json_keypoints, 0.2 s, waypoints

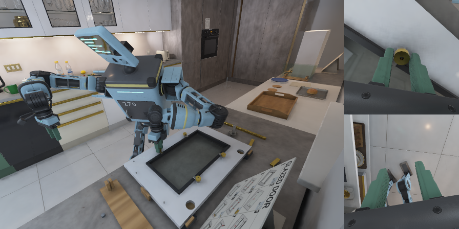R 473 -301 164, 0 0 -100, -26 -97 0, 40. L 374 220 68, 0 0 -100, -98 19 0, 25. Base. Camera 978 446 610, -86 -21 -47, -21 98 -5
{"right": {"points": [473.3, -300.8, 283.5, 481.3, -271.6, 163.5, 465.7, -329.9, 163.5]}, "left": {"points": [373.9, 220.6, 187.9, 351.9, 224.8, 67.9, 396.0, 216.1, 67.9]}, "base": [0.0, 0.0, 0.000]}

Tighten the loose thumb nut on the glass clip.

{"right": {"points": [473.3, -300.8, 283.4, 481.2, -271.6, 163.5, 465.7, -329.9, 163.4]}, "left": {"points": [373.9, 220.6, 187.8, 354.8, 224.2, 67.8, 393.1, 216.6, 67.8]}, "base": [-0.2, 0.1, 0.000]}
